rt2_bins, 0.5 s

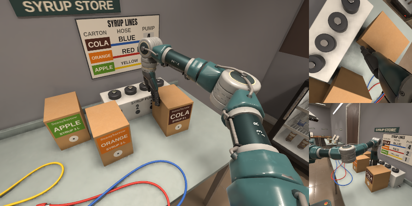R 637 -251 1056, 7 69 -72, -7 -72 -69, 28, tips 56 104 75, 26 142 99, 4 151 104, -18 146 96, -39 120 88. Base. Head -30 36. Camera 131 -45 1416, 70 -40 -59, -50 -87 0

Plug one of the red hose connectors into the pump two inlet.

0 130 141 153 128 128 128 165 128 128 128 127 128 128 128 130 125 128 128 129 128 128 128 128 128 128 128 128
